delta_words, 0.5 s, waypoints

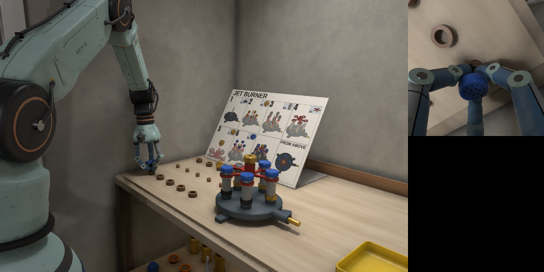R -182 345 1004, 8 99 -9, -85 11 51, 3, tips 0 -15 144, 7 2 143, -6 2 143. Camera 379, 0 23 97, 100 0 0

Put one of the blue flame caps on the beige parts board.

R right 1 up 3 tipaway 5 tipleft 5 open 2t500498500i502501500m498501500
